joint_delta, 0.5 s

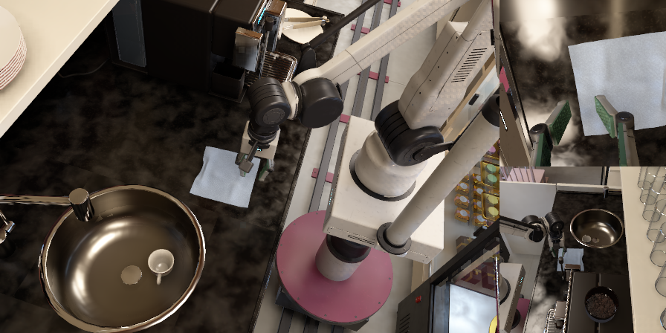R joints -30 -1 133 0 90 116, 373 199 966, 1 0 -100, 100 7 1, 34. Torso joints 273. Base. Camera 307 820 1842, 7 -59 -81, -96 -27 11

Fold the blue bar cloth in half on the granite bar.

R500542569499502502500 B500500500
